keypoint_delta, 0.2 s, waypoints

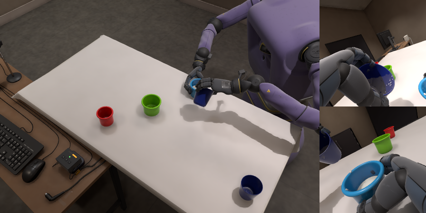R 185 930 903, 30 43 -85, -94 1 -33, 65, tips 16 1 106, 26 82 106, 7 82 106. L 195 817 784, -56 80 22, 83 55 12, 65, tips 17 -1 105, 26 -82 107, 7 -82 107. Camera 967, 0 76 65, 100 0 0

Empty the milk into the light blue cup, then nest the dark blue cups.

R500500500486500495514500505t502525499i500482499m500490500 L515494449488486516513507503t502477499i500518499m500510500
